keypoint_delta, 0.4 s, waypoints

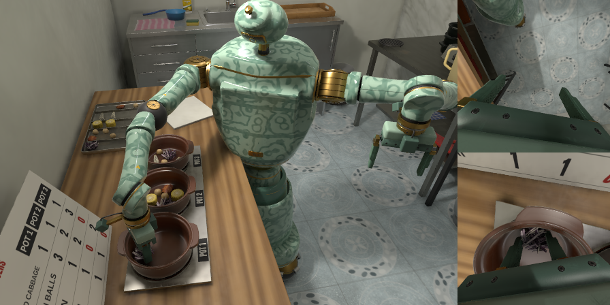R -243 748 547, -1 100 -6, -56 4 83, 45. L 436 541 657, 0 100 0, 96 0 -28, 110. Base. Camera 794, -1 60 80, 100 1 0

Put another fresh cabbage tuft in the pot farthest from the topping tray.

R500503500498501503503500495 L499500500 B500500500
